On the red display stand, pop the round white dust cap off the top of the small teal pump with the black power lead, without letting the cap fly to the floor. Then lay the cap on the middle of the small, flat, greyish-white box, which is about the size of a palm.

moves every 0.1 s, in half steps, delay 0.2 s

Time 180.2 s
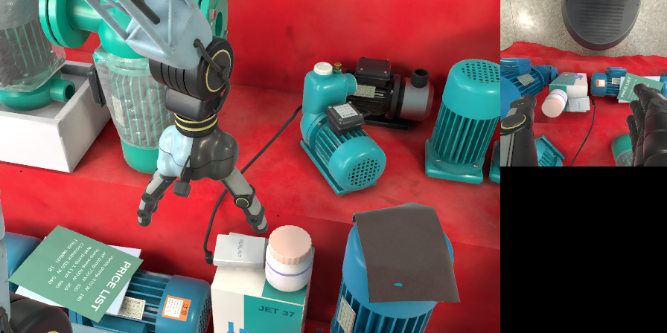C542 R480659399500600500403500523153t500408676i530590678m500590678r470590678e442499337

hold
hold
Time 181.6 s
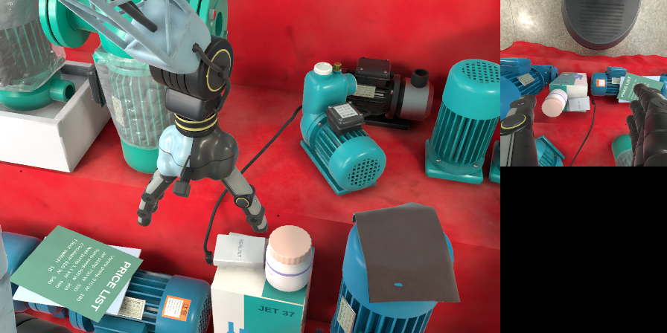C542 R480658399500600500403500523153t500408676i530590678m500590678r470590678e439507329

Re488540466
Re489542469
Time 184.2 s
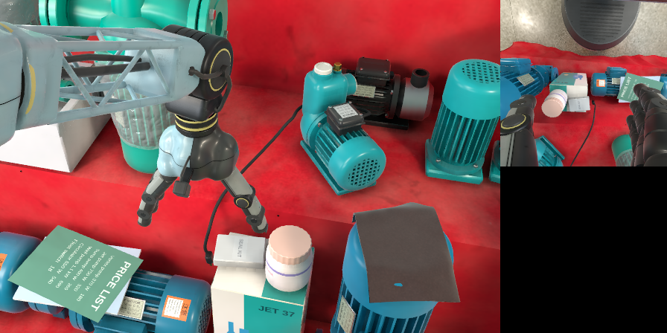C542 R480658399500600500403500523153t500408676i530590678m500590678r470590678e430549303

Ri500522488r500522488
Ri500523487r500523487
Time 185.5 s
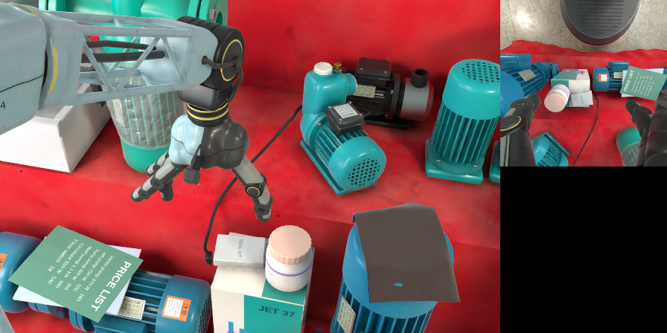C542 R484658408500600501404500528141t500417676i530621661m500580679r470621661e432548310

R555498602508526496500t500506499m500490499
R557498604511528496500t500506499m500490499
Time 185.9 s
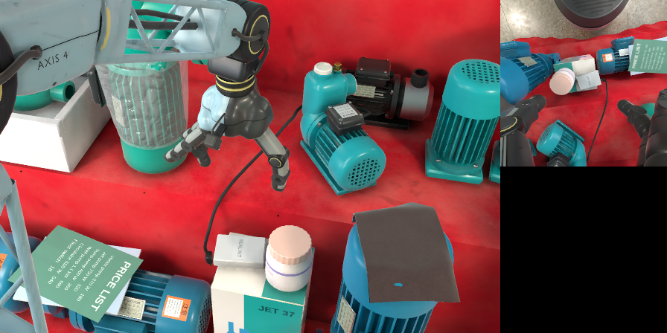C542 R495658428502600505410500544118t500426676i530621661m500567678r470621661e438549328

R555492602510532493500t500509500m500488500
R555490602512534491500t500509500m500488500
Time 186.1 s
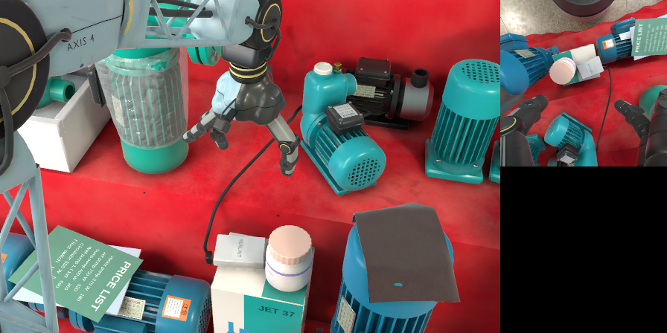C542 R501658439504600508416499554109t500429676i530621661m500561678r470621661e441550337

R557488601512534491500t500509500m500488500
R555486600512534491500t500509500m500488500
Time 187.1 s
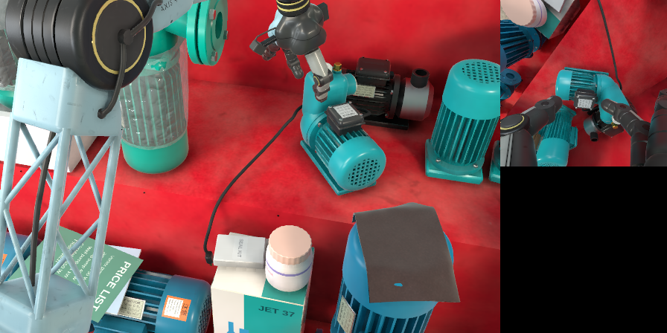C542 R530652490524596513456498590063t500454676i530621661m500540678r470621661e454568380

R531502604502508494500t500503500i500504496m500501500r500504496
R520506596502504497500t500501500m500509502e545586577
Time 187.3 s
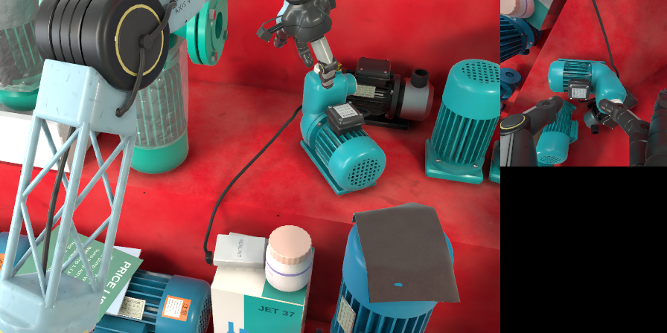C542 R534651500526596513463498593053t500456676i530620661m500532677r470620661e457575389

R513510582i500503497r500503497
R505508566t500501500
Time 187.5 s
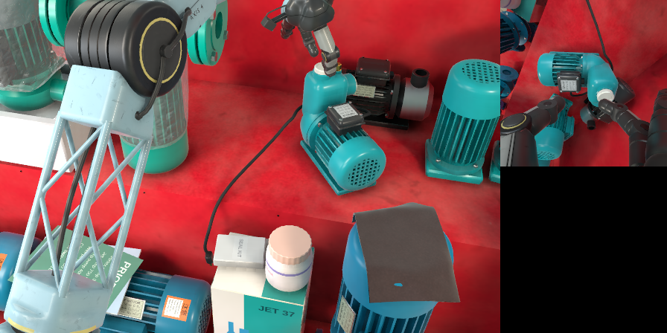C542 R537651511528595512465499594056t500457676i530620661m500536677r470620661e460584399

R498510556i500503497m500501500r500503497
R498508539i500503497r500503497
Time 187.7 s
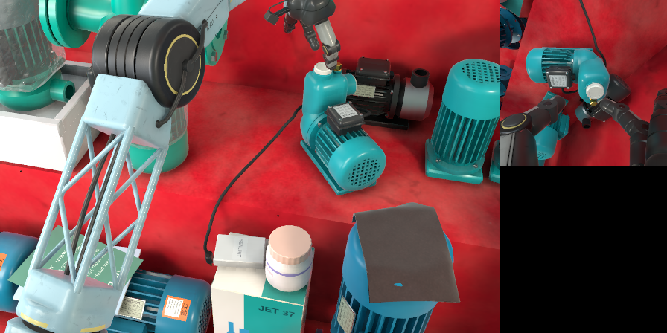C542 R538652518528595512466498594058t500457676i530619662m500539678r470619662e465593406

R500506523i500503497r500503497
R500502510i500503497r500503497
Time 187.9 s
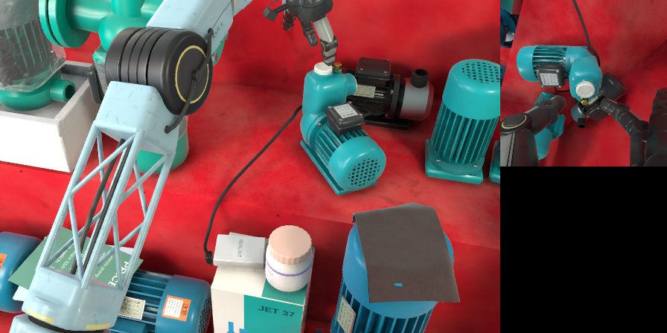C542 R538653524528595512465498594059t500458676i530618663m500539678r470618663e467600411

R500500503i500504497r500504497
hold
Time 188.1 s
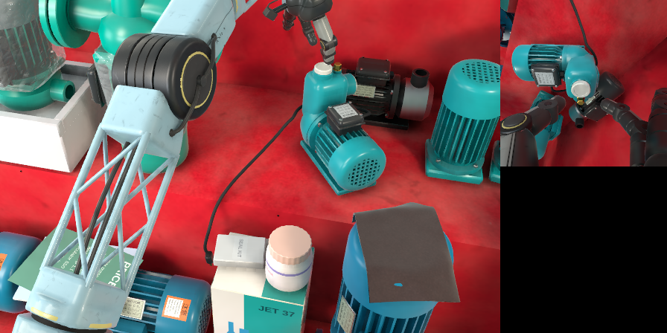C542 R538654526528595513465498594058t500458676i530617664m500539678r470617664e468604414

hold
R501508498t500501500i500507494m500499500r500507494
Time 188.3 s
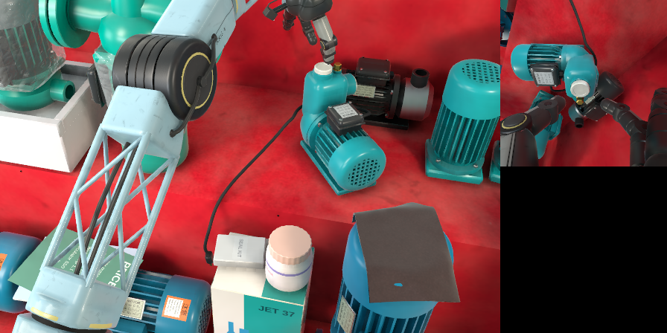C542 R538654526529595513465498594058t500458676i530617664m500539678r470617664e468604414

R502520497t500503500i500505496m500496499r500505496
R505534496t500501500i500504496m500499500r500504496
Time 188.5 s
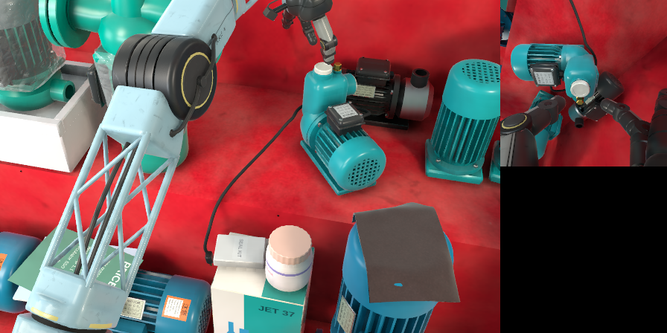C542 R538654526529595513465498594058t500458676i530620661m500539678r470620661e468604414

R508544496t500501500
R508544499
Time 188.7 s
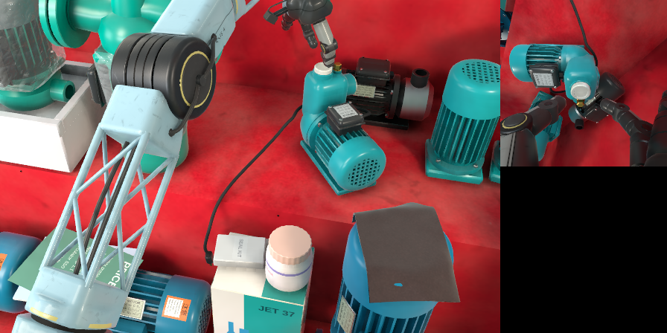C542 R538656526529595513465498594056t500459676i530623658m500537678r470623658e468603413

R507536500m500501500
R504522501
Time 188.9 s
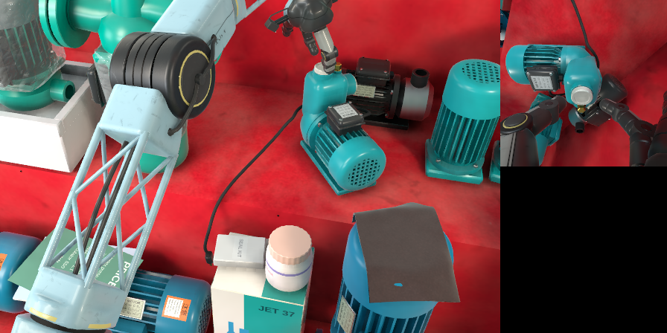C542 R539661525528595513465498594056t500459676i530624657m500538678r470624657e468603413

R503514500
R503506500
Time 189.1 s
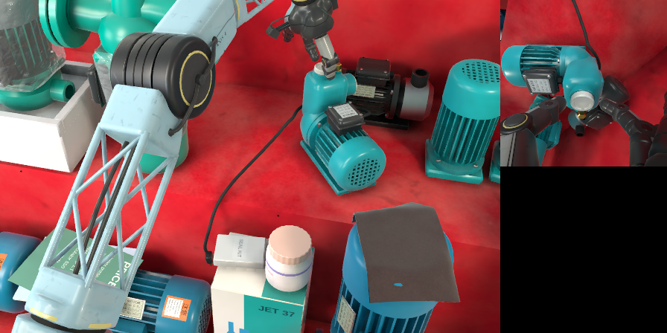C542 R540665525528595513465498594056t500459676i530624657m500538678r470624657e468603413

hold
hold
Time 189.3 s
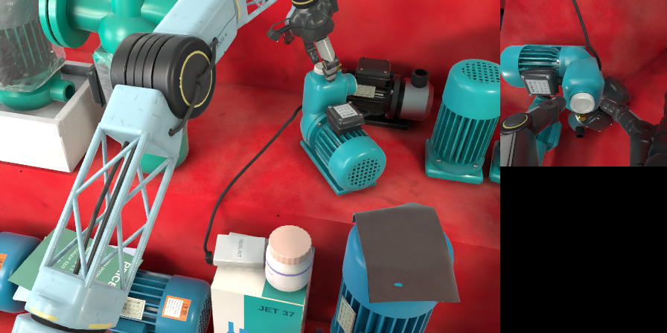C542 R540666525529595513465498594056t500459676i530625657m500538678r470625657e468603413

hold
Rt500503500m500497500
Rt500507500m500493500
Rt500510500m500490500
Rt500512500m500488500
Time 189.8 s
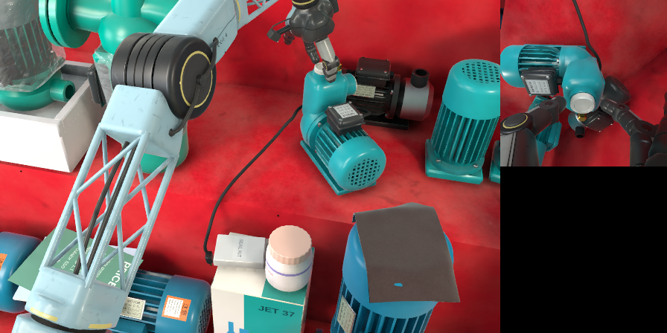C542 R540666525529595513465498594056t500459676i530625657m500538678r470625657e468603413

Rt500501500m500499500
Rt500503499i500498502m500496499r500498502
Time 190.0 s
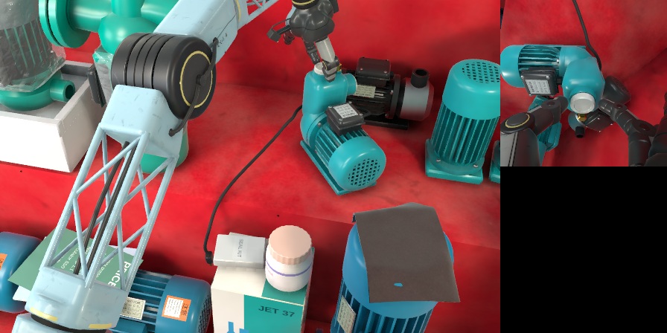C542 R540666525529595513465498594046t500464676i530625657m500533678r470625657e468603413

Rt500504498i500494505m500494497r500494505
Rt500507498i500493506m500490497r500493506
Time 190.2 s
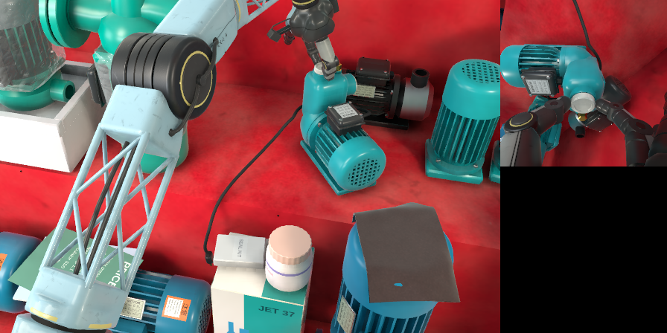C542 R541666525529595513465498594039t500467676i530625657m500529678r470625657e468603413

Rt500508499i500492506r500492506
R498496499t500508498i500492506m500490498r500492506
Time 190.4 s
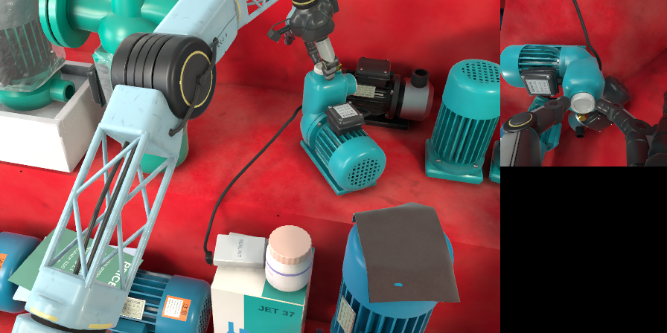C542 R541666525529595513465498594038t500467676i530623658m500529678r470623658e468603413

R500494500t500509498i500492506m500489497r500492506
R499492502i500492505m500487497r500492505
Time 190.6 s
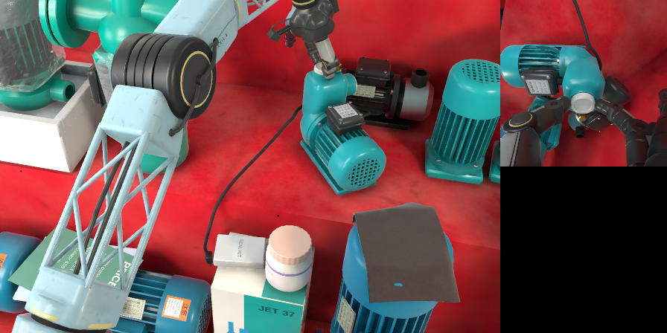C542 R541666525529595513465498594037t500468676i530618662m500528677r470618662e468603413

R499490502t500510497i500492505m500486496r500492505
R498486499t500511497i500492505m500485496r500492505
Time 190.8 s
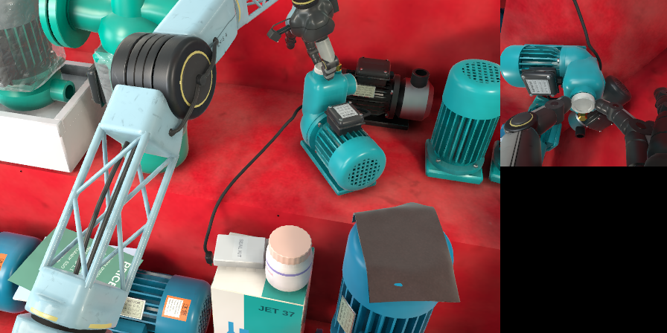C542 R541666525529595513465498594036t500468676i530613666m500528678r470613666e468603413

R498486499t500509498i500492504m500487497r500492504
R495478496t500506499i500492505m500492498r500492505
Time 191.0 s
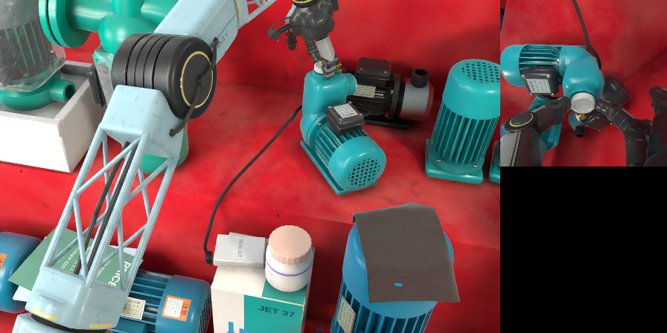C542 R540665525529595513465498594036t500468676i530608669m500527678r470608669e468603413

R492472497i500492504r500492504
R492470497
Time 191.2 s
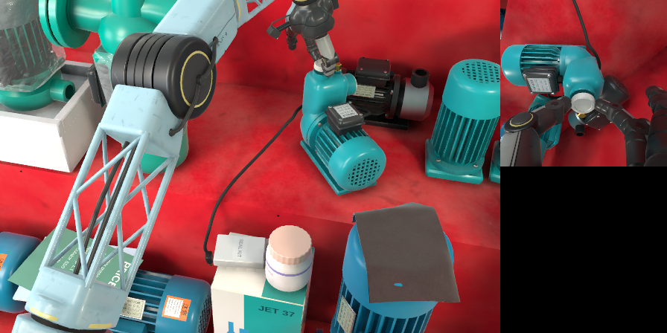C542 R540663525529595513465498594036t500469676i530604672m500528678r470604672e468603413

R492474497i500496502r500496502
R494480498
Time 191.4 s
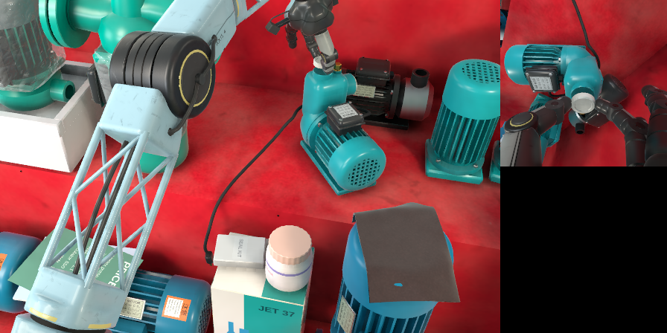C542 R539661525529595513465498594036t500469676i530600674m500528678r470600674e468602413

R495486496
R498494499
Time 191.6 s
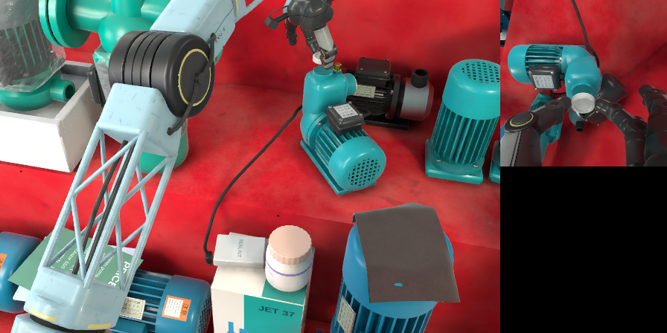C542 R539658525529595513465498594036t500469676i530597675m500528678r470597675e468602412

hold
hold
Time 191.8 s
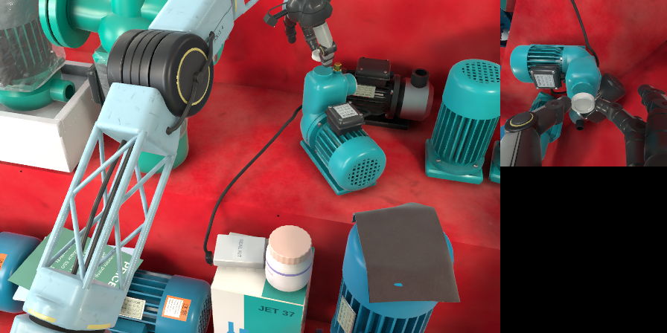C542 R538656524529595513465498594036t500469676i530596676m500528678r470596676e467601412

hold
R499498492
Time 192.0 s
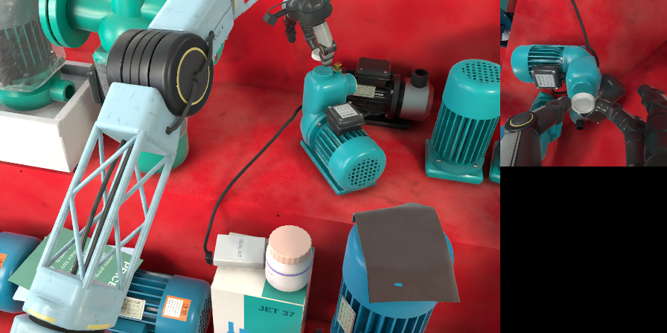C542 R538656524529595513465498594036t500469676i530596676m500528678r470596676e467601412

R496498479
R490496460
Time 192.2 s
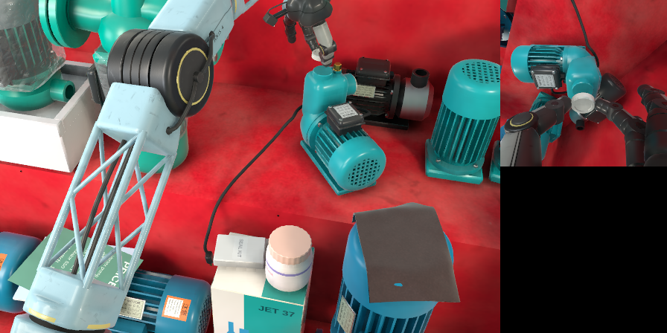C542 R538656524529595513465498594036t500469676i530596676m500528678r470596676e467601412

R484496442
R475496423t500507498m500490497
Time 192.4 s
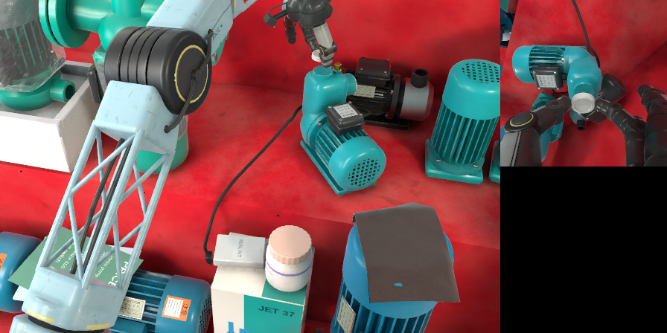C542 R538656523529595513465498594036t500469676i530596676m500528678r470596676e466599410

R471498410t500509497m500487496
R464502402t500511497i500499500m500485495r500499500
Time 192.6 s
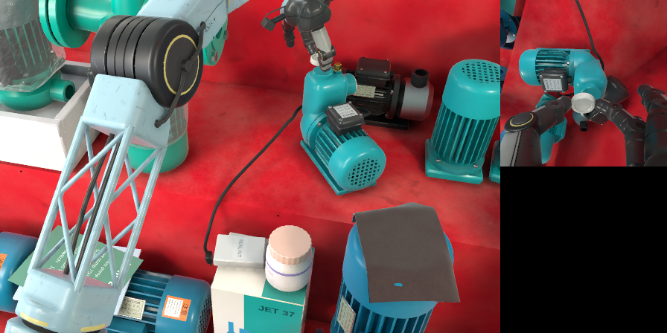C542 R536656517529595513465498594036t500469676i530596676m500528678r470596676e463591405

R457504397t500512497m500483495
R452508398t500513497m500481494
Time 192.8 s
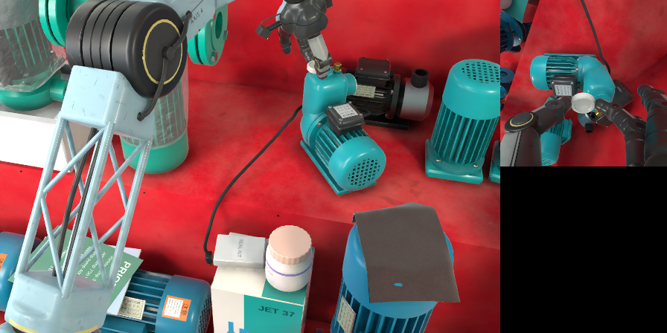C542 R534656508529595513465497594036t500469676i530596676m500528678r470596676e459582397

R448510403
R443514409498494503500
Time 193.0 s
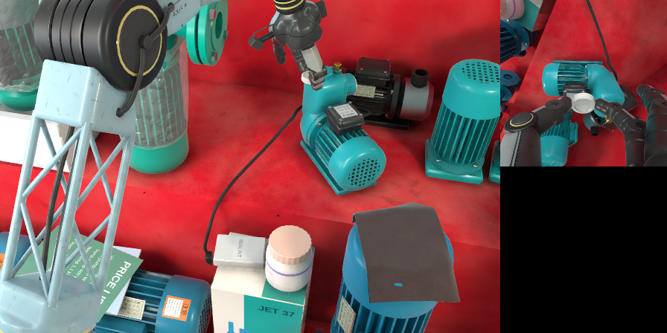C542 R529657498529595514465497594035t500469676i530595676m500528678r470595676e455573388

R444516412496484505500
R450514420495474504500
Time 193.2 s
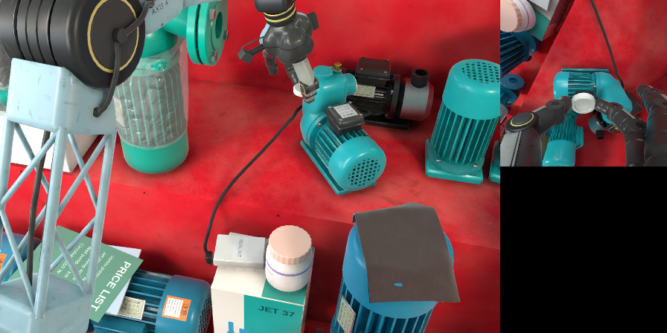C542 R524658488529595514465497594035t500470676i530594676m500528678r470594676e450567379

R456512432495468504500
R462510444495464506500
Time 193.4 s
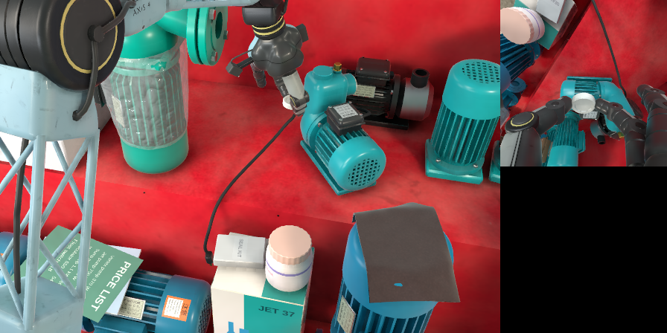C542 R518659478527595515460497592035t500470676i530595676m500528678r470595676e448562370

R469510451495462506500
R471514458495462506500
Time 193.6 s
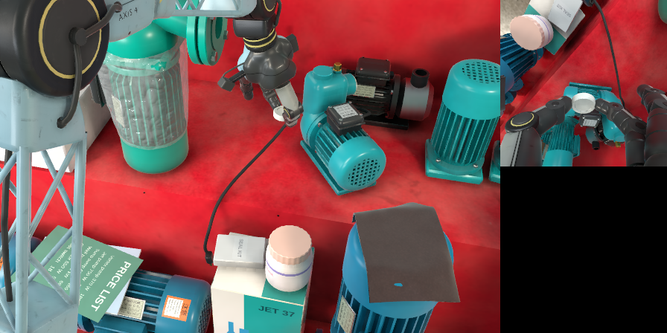C542 R514661471525595517450498587035t500470676i530595676m500528678r470595676e446558362

R473516459495464504500
R475518461495464504500
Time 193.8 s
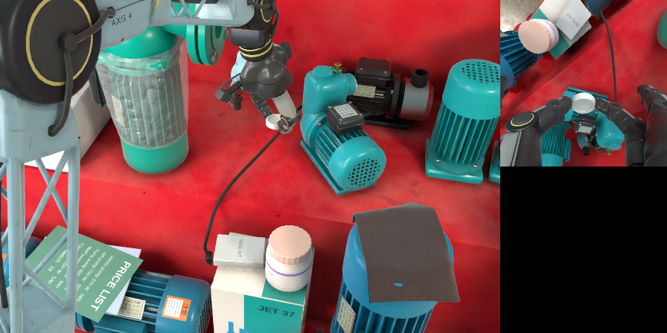C542 R510662466521596518439498579035t500470676i530595676m500528678r470595676e446556357

R475520463495462504500
R479524464494462505500
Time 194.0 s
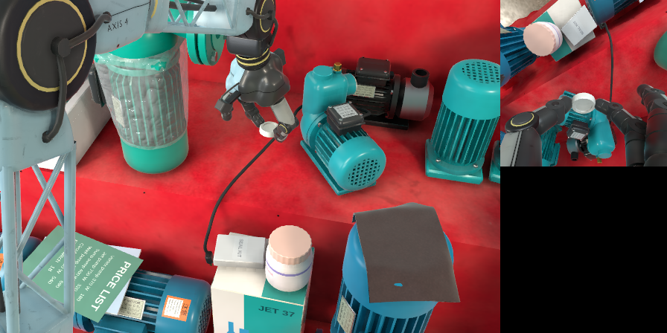C542 R507664462517597519429499570035t500470676i530595676m500528678r470595676e446555353

R481524465494464505500
R483528467495464504500
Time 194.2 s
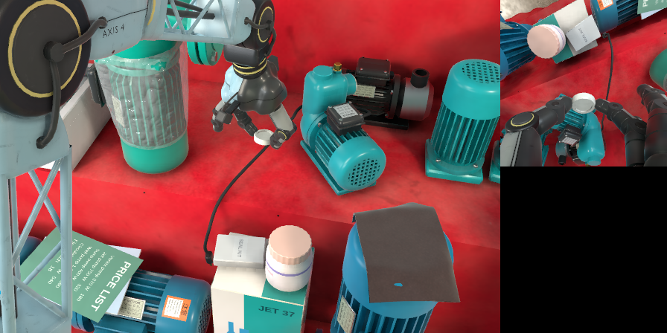C542 R505666458514597520420499560035t500470676i530595676m500528678r470595676e446554350

R482528471495464504500
R482532474494464501500
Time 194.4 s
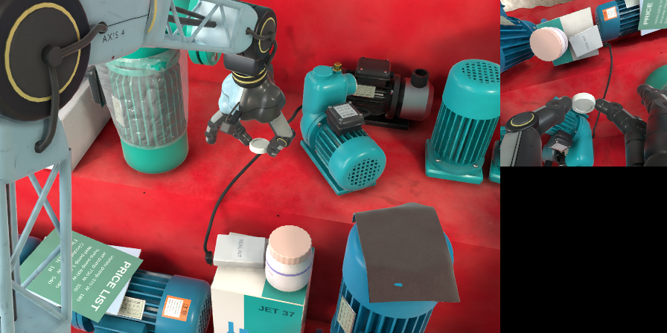C542 R503668454510598519413499549035t500470676i530595676m500528678r470595676e446553348

R483536477494464501500
R485538476494462501500
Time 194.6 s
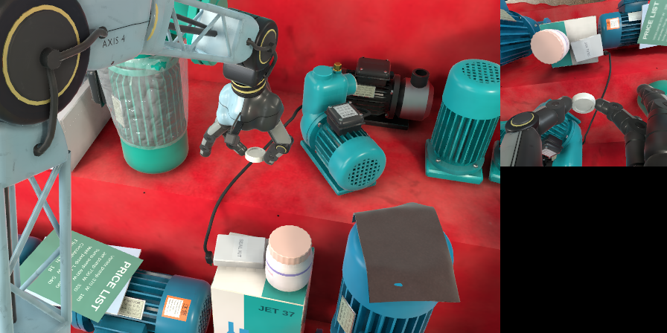C542 R501671451506598519407499537035t500470676i530595676m500528678r470595676e447553347

R488540476493462502500
R489542479494464501500
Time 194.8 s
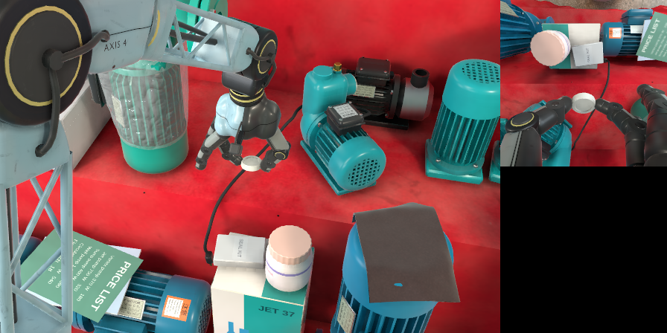C542 R499675449504598517403500524035t500470676i530595676m500528678r470595676e447553347

R489546482494464501500
R489548484493464500500
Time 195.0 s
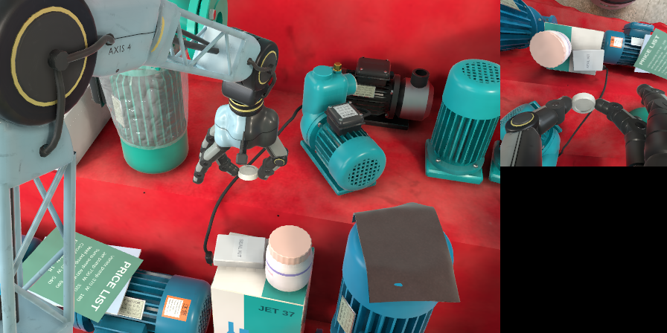C542 R497679446501599515401500511035t500470676i530595676m500528678r470595676e448553347

R494550485493462500500
R492554487496462499500
